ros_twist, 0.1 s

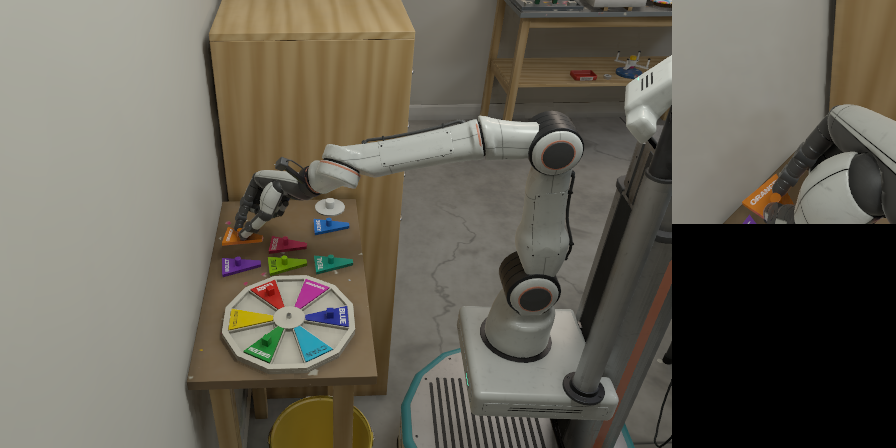R 712 -26 77, 56 29 -78, 47 -88 1, 1, tips 22 49 176, 23 80 178, 9 64 91, -14 59 81, -31 58 74. Camera 457 1069 881, 3 -81 -58, -100 -4 0

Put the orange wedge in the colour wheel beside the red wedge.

twist: {linear: {x: -0.003, y: 0.004, z: -0.006}, angular: {x: 0.00, y: 0.00, z: 0.00}}
gripper: {position: 0.000}
thumb: {thumb_x: 0.000, thumb_y: 0.000, thumb_z: 0.000}
index: {index_x: 0.000, index_y: 0.000, index_z: 0.000}
middle: {middle_x: 0.000, middle_y: 0.000, middle_z: 0.000}
ring: {ring_x: 0.000, ring_y: 0.000, ring_z: 0.000}
little: {little_x: 0.004, little_y: 0.000, little_z: 0.012}
